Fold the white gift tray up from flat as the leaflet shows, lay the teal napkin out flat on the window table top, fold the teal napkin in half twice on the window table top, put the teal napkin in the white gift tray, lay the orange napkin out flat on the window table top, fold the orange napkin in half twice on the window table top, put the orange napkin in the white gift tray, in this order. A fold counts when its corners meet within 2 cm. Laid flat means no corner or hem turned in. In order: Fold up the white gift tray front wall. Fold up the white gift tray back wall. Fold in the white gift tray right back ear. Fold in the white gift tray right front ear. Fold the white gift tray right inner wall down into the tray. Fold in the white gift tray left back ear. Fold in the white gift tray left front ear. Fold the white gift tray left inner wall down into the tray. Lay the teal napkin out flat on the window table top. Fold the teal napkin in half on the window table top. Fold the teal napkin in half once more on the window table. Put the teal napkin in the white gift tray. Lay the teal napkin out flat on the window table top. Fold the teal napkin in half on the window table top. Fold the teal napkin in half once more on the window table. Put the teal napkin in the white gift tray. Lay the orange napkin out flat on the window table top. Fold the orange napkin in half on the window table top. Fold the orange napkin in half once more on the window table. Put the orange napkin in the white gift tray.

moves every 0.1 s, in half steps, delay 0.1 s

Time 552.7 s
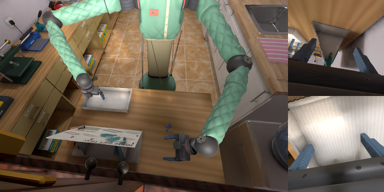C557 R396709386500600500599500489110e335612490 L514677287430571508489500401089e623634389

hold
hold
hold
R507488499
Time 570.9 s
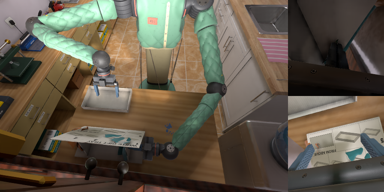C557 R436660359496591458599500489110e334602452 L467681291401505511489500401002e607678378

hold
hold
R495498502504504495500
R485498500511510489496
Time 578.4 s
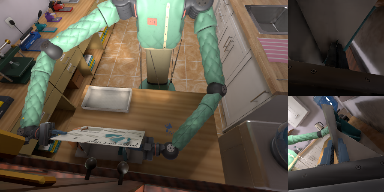C557 R387663302599500487489550414011e347626431 L467681291401505512488501401002e608678378

hold
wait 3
R499496502 L504496502
R497496503 L506496500
R494496504 L511496500
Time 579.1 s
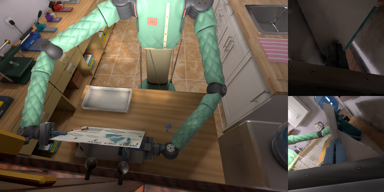C557 R386663302599499488490550414003e347626431 L467681291401505512488500401002e608678378

R491496505501502503500 L513496501
R491496505 L513496501
R489496506 L513496501
R489496506 L515496500
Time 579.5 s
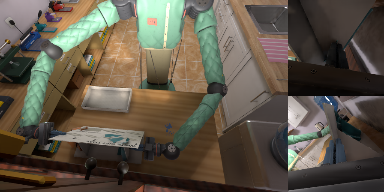C557 R385663302599499487489550414003e346626431 L469681291401505512488500401002e609678378

R489496506 L515496500
R491498505 L516496498
R493498506 L512496498500500500495
R496498505 L509498499
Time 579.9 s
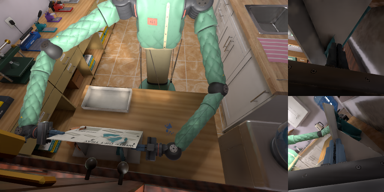C557 R383663303599499487489550414003e346626432 L471681290401505512488500401002e610678378

R496498505 L506498502
hold
L503496503
hold
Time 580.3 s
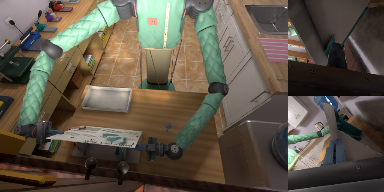C557 R382663303599500487489550414003e346626432 L472681290401505512488501401000e611678378

hold
hold
hold
L502496501
hold
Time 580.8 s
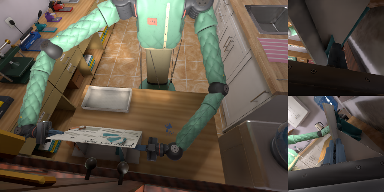C557 R382663303599500487489550414003e346626432 L472681290401505512488501401000e611678379

hold
hold
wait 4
L507494503500500500514
L514492502500500500528e493492497
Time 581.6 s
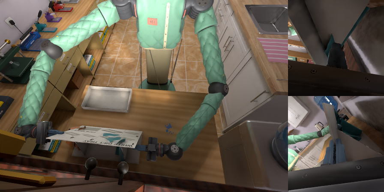C557 R382663303599500487489550414003e346626432 L472681290401505512488501401000e611678378

L519492501
L522492500500500500539
L523492501
L525490502499500502508
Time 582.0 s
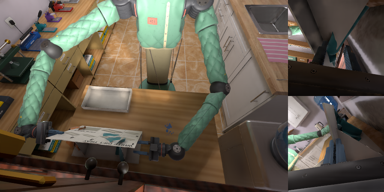C557 R382663303599500487489550414003e346626432 L475680290401505512488501401048e613677379

L521492502
L514492502500500500500
hold
hold
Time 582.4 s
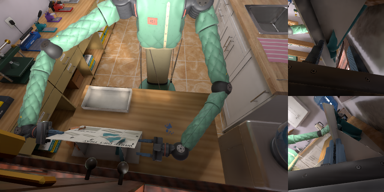C557 R382663303599500487489550414003e346626432 L479679290401505511489500401056e616677380

hold
L485496505500504500492e469494485
L467498508500508500485
L457496511500508500500
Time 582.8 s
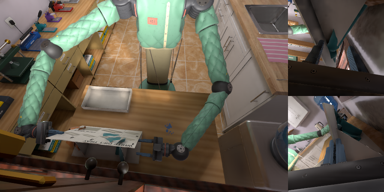C557 R382663303599500487489550414003e346626432 L478679290401505513487501401054e615677379

L459496509500508500493
L459494509500510500500e442490479
L462496508500508500500
L468496509
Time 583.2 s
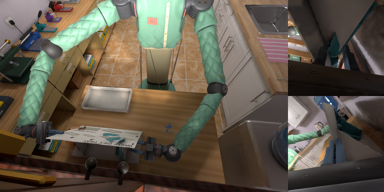C557 R382663303599500487489550414003e346626432 L469679292402505519481501402034e607676376

L481498505500502500500
L488496504
L487496506
L486496507
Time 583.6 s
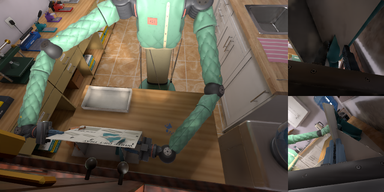C557 R382663303599500487489550414003e346626432 L463679293403505522478501402034e602676375

L486496507e475494492
hold
hold
hold
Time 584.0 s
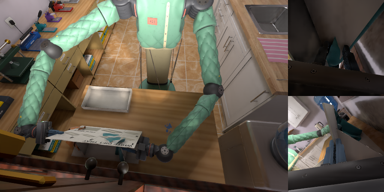C557 R381663303599500487489550414003e346626432 L460679293402505522479501402034e601675374

L501496503500500500493
hold
hold
hold
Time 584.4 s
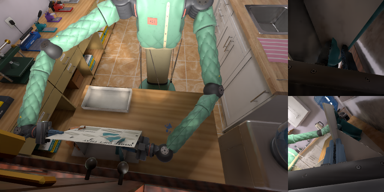C557 R381663303599500487489550414003e346626432 L460679293402505521479501402027e601675374

L501498503499500502493
hold
hold
L501496503498502499494
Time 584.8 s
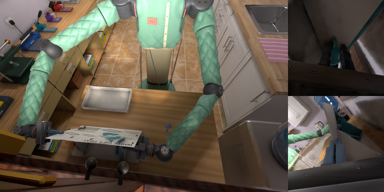C557 R381663303599500487489550414003e346626432 L460679293402504521479501402020e600676375

hold
L501496503500500500500
hold
hold
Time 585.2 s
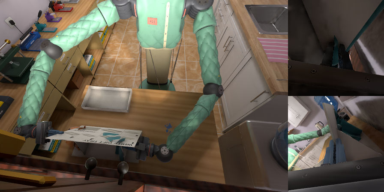C557 R381663303599500487489550414003e346626432 L460679293402505521479500402014e600676374

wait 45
L501496503500500500495
hold
L501496503500500500495
L501496503500500500497
hold
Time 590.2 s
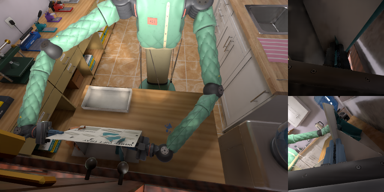C557 R381663303599500488489550414003e346626432 L460679294402505521479501402008e600676374

hold
L501496503500500500507
hold
hold
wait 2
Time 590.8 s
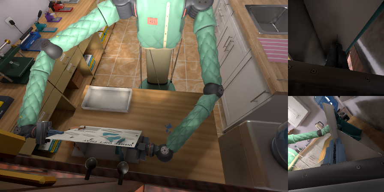C557 R381663303599500487489550414003e346626432 L460679294402505521479501402002e601675374

hold
L502498501500500500497
hold
hold
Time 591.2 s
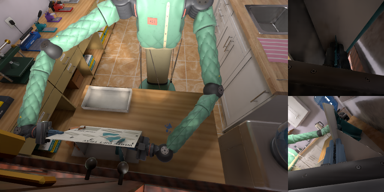C557 R381663303599500487489550414003e346626432 L460679293402505521479501402002e601675374

L501496503500500500507
hold
hold
L501496503500500500497
hold
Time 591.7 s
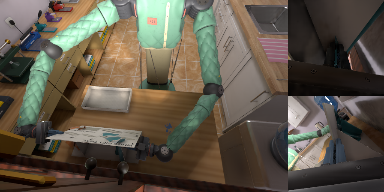C557 R381663303599500487489550414003e346626432 L460679293402505521479501402008e600675374

hold
L501496503497500501507
hold
L501496503500500500500
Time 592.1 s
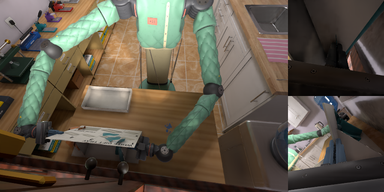C557 R381663303599500487489550414003e346626432 L460679294402505521479500402002e601676375

L502496501500500500493
L502496501500500500500
hold
hold
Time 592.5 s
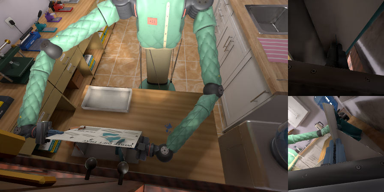C557 R381663303599500487489550414003e346626432 L460679293402505521479500402002e600676374

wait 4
L506496502
L511496500
L513496499
L514496497
L513498499
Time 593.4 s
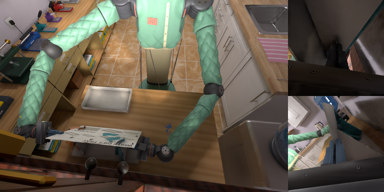C557 R381663303599500487489550414003e346626432 L462679293402505521479500402002e601676375

L513498499
hold
L509496499
hold
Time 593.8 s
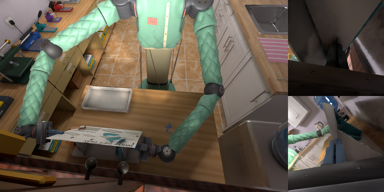C557 R382663303599500487489550414003e346626432 L463679293402505521479500402002e602676375

hold
hold
L512496498
L516496498
L519496497
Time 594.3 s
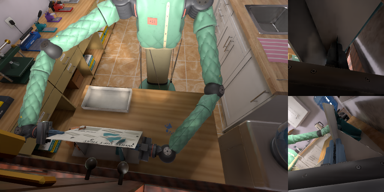C557 R382663303599500487489550414003e346626432 L464679293402505522478500402002e602676375

L520496497
L521496496
L521496496
hold
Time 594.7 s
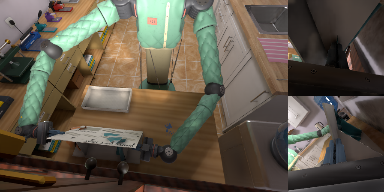C557 R383663303599500487489550414003e346626432 L466679292402504522478500402002e603676375

hold
L514496497
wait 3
L518496499
L521498496e495490491
L526498495
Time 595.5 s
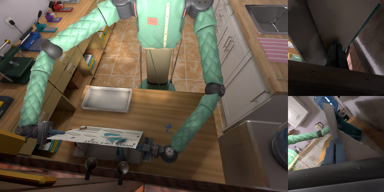C557 R383663303599499487489550414003e346626432 L466679292402504522478500402002e604676375

L529496492
L533496494
L535498493
L536500491
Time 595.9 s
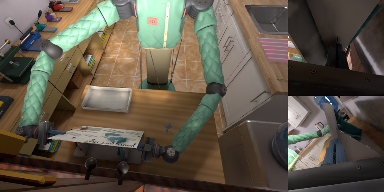C557 R384663303599499487489550414003e346626432 L468678292402504522478500402002e605675375

L534500490
L533500492
hold
hold
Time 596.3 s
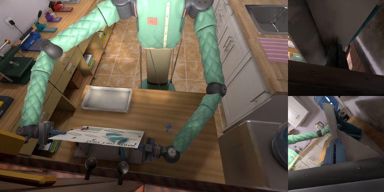C557 R385663303599499488490550414003e346626432 L469678292402504522478500402002e605676376

hold
hold
hold
hold
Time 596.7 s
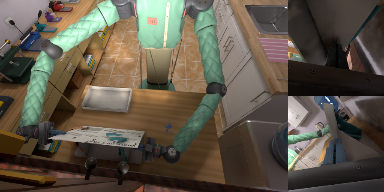C557 R385663303599499487490550414003e346626432 L469678292402504522478500402002e606676376

hold
hold
hold
hold
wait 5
